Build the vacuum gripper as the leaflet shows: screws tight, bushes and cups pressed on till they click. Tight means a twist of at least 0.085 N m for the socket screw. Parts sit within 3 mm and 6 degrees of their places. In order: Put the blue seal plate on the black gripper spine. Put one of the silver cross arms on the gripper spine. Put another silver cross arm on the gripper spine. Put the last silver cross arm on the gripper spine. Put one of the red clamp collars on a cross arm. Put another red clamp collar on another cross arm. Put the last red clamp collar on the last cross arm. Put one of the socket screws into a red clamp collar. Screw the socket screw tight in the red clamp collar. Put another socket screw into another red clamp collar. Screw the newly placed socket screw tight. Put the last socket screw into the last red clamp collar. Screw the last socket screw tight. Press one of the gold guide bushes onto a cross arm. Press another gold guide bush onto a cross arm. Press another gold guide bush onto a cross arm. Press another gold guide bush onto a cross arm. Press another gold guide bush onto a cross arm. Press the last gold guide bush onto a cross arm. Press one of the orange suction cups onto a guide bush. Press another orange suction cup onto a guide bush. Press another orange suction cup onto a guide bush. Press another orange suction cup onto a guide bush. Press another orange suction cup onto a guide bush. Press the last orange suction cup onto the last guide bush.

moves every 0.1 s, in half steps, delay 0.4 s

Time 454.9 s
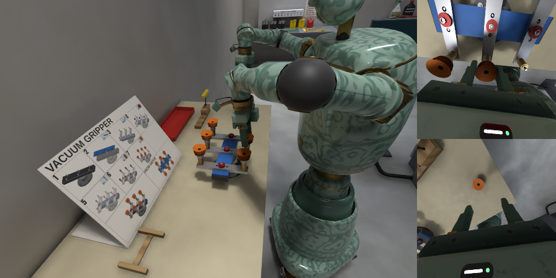C533 R543596531500600500561500579064e599557575 L528607404511599495537501593041e542533340

R496512499 L500488500
R488534498 L500468500
R480560497 L503448493499500502500
R470582495 L503436480501500503500
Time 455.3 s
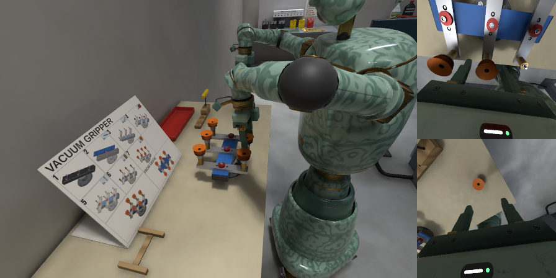C533 R543596531500600500561500579064e599557575 L528606404511599495537500593064e542533340

R470582495 L507442453501500503500
R478562496 L510462423502500505500
R488536498 L513482404502500505500
R494514498 L515496397502500505500
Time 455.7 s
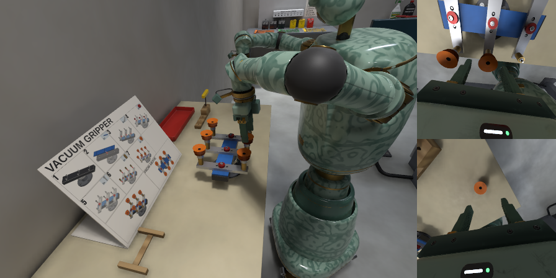C533 R540606531501600500561500579064e597559575 L528597402510599495538501593064e545529339

L515506397500500504500
L513512398500500504500
L512514400500500506500
L514518401500500506500
